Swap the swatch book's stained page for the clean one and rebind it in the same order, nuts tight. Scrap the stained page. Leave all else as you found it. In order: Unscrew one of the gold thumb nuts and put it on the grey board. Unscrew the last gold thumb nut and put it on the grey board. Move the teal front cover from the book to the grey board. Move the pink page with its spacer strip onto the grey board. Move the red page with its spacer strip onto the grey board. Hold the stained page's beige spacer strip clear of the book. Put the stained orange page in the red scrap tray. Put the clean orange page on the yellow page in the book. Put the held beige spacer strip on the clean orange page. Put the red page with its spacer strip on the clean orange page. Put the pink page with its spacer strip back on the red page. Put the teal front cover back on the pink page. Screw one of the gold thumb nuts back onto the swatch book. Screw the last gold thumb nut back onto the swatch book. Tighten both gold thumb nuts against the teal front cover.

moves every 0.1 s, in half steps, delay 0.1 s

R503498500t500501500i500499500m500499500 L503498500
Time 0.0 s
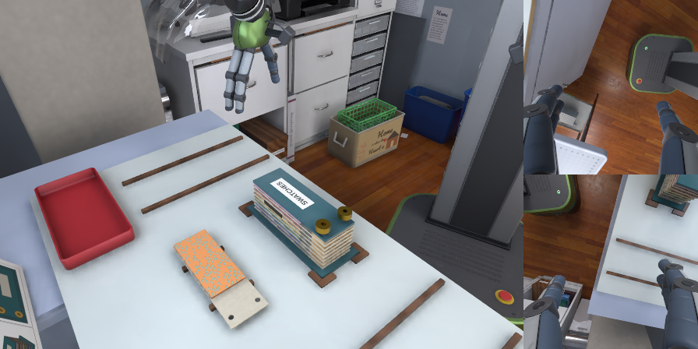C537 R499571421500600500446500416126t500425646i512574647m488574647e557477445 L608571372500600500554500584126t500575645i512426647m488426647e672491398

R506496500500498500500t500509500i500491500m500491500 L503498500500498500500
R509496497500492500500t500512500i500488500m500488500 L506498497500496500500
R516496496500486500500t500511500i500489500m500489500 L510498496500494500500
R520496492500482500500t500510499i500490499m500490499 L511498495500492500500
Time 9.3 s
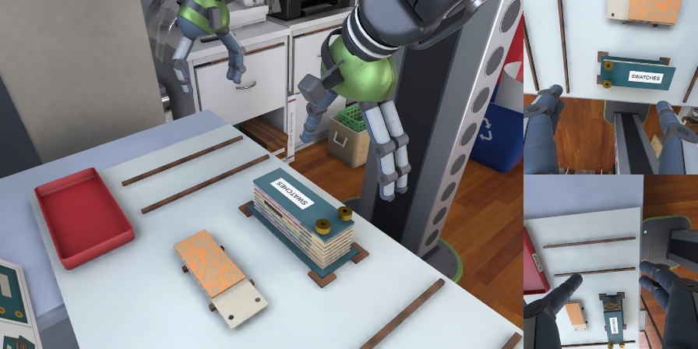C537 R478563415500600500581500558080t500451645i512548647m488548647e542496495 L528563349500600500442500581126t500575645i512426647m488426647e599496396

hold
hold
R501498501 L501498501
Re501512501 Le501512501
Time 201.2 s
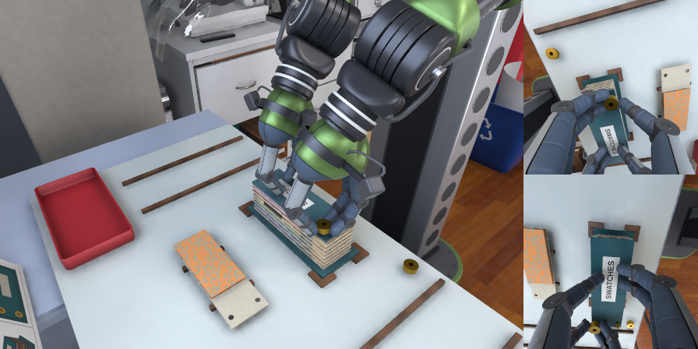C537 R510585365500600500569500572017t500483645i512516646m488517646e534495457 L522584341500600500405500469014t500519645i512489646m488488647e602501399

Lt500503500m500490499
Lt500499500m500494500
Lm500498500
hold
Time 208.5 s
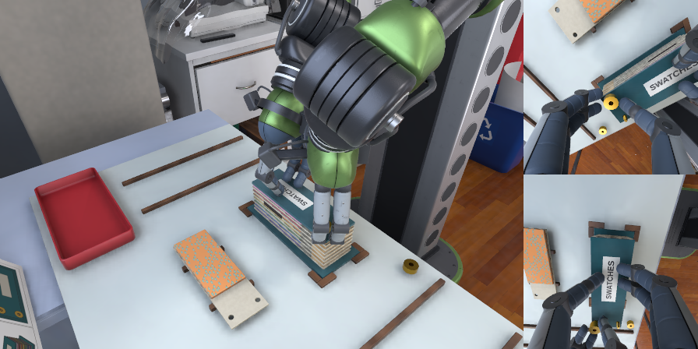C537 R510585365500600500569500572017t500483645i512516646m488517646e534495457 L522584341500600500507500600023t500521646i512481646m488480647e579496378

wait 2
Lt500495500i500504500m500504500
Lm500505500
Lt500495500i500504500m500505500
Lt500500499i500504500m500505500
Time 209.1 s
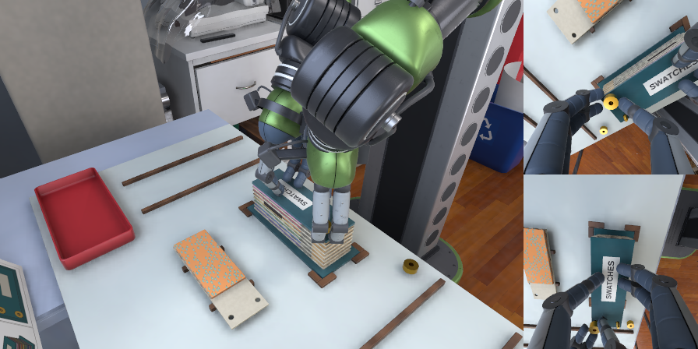C537 R510585365500600500569500572017t500483645i512516646m488517646e534495457 L522584341500600501507499600018t500518646i512483646m488483647e579496378

Li500504500m500505500
Li500505500m500505500
Li500500501m500506500
Lt500498500i500501500m500501500
L501498501500494500500t500494498i500503498m500503498
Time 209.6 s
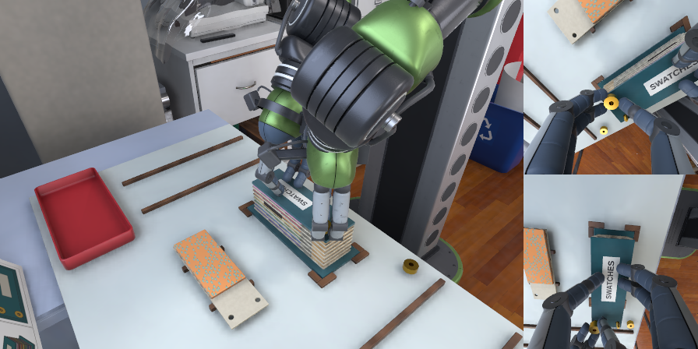C537 R510585365500600500569500572017t500483645i512516646m488517646e534495457 L522584341500600500507500600014t500519645i512487647m488489647e579496378

L501500501499464501500t500492497i500505497m500504497
L499500501499430501500t500494498i500504498m500504498
L499498501500406500500t500494498i500504498
L500496500500396500500t500493498i500505499m500503499
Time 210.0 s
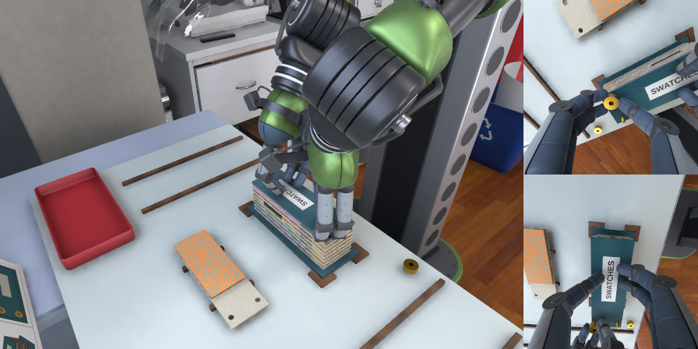C537 R510585365500600500569500572017t500483645i512516646m488517646e534495457 L522585341500600500488500599012t500518645i512488646m488490646e582497380

L500498500500394500500m500504499
L500498500499394501500t500492497i500505498m500505498
L500498500499394501500t500491497i500505498
L501498501499394501500t500490497m500506498
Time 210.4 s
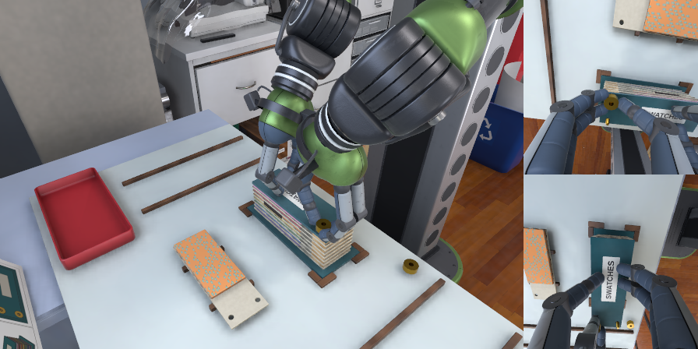C537 R510585365500600500569500572017t500483645i512516646m488517646e534495457 L521584341501600501431500572011t500518645i512489646m488490646e590499387

L501498501499396501500
L501498501499396501500
L501498501497396500500
L501498501497400500500
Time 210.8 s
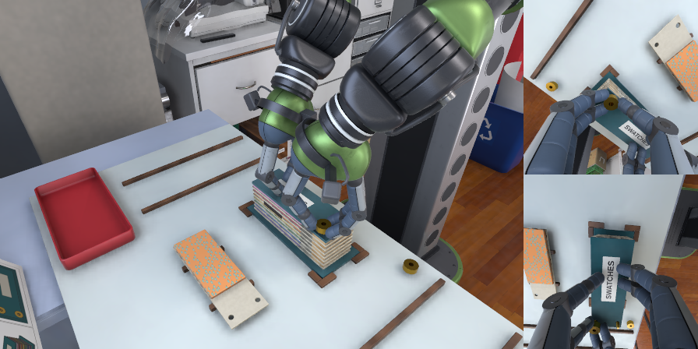C537 R510585365500600500569500572017t500483645i512516646m488517646e534495457 L521584341501600501401500516010t500517645i512489646m488490646e598501395

L500498500499430501500
hold
hold
hold
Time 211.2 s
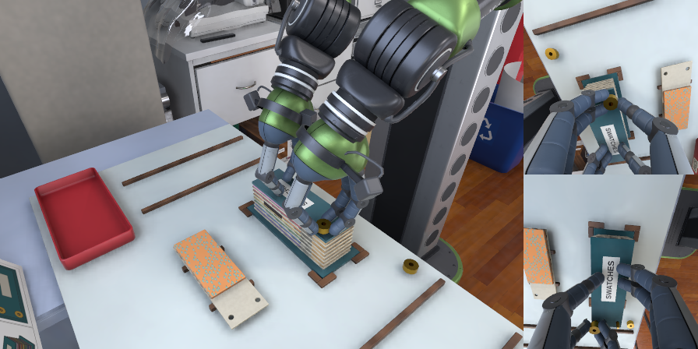C537 R510585365500600500569500572017t500483645i512516646m488517646e534495457 L521584341500600501405500469010t500516645i512489646m488490647e601501398

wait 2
Lt500494498i500504499m500505498
Lt500498499i500501499m500502499
Lt500501500i500499500m500499500
Lt500502500i500498500m500498500
Lt500503500i500497500m500497500
Lt500504500i500496500m500496500
Li500496500m500496500
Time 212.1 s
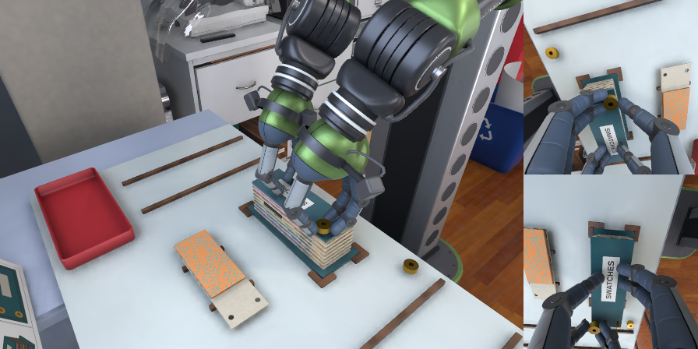C537 R510585365500600500569500572017t500483645i512516646m488517646e534495457 L521584341500600501405500469015t500519645i512487646m488487647e601501399

Lt500500499
L501500501499506499500t500499500i500497500m500496500
L503500503499536499500m500496500
L503498503500570500500t500500501i500498501
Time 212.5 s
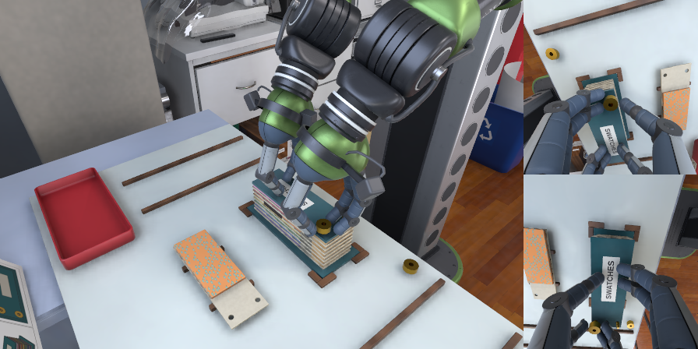C537 R510585365500600500569500572017t500483645i512516646m488517646e534495457 L522584341500600500405500470021t500521645i512483646m488483647e601501398

L500498503500594500500
L499498501501604501500i500499500
L499498501501606501500
L499498499501606501500
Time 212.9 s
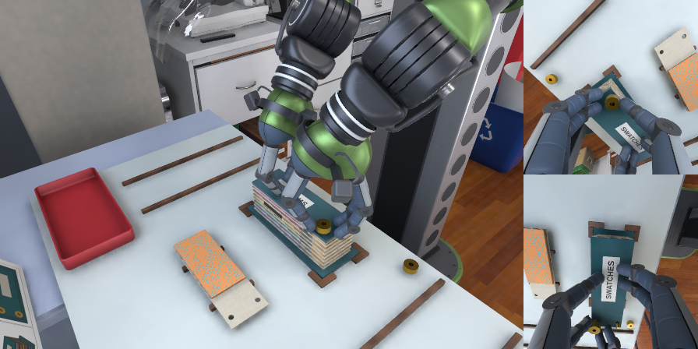C537 R510585365500600500569500572017t500483645i512516646m488517646e534495457 L522584341501600500402501519023t500521646i512481647m488480647e598501395

L500498500501606501500
L500498500500606500500
L500498500500606500500
L499498501501604499500
